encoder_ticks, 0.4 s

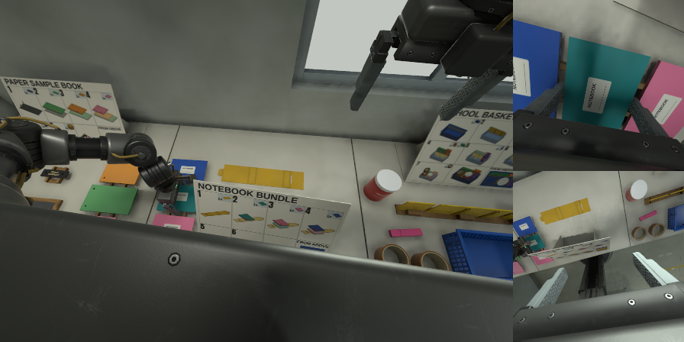R joints 133 27 -84 128 -84 45 -164, 355 -154 572, 0 0 -100, 0 -100 0, 110. L joints 54 51 -100 105 -56 -31 52, 355 341 31, 0 0 -100, -100 -8 0, 104. Torso joints 866. Base. Head 9 62. Camera 114 10 783, 46 7 -88, 15 -99 0
3557,2352,1088,3505,1097,2560,182,110,2665,2627,905,3243,1407,1698,2636,104,866,0,0,2048,2145,2753

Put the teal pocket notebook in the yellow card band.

3557,2352,1088,3505,1097,2560,182,110,2677,2635,910,3266,1384,1699,2657,97,866,0,0,2048,2145,2753
